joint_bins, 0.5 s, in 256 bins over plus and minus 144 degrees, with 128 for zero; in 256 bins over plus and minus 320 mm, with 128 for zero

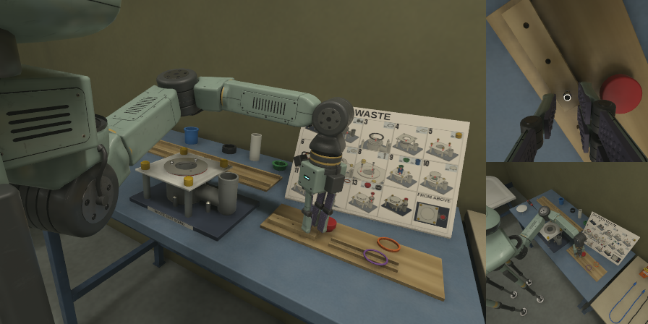R joints -20 106 86 109 74 88 -149, 604 -271 895, 0 0 -100, 87 -50 0, 23. Torso joints 620. Base. Camera 40 -398 1252, 81 46 -37, 52 -85 7

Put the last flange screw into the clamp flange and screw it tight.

128 128 128 128 128 128 128 0 128 128 128 128
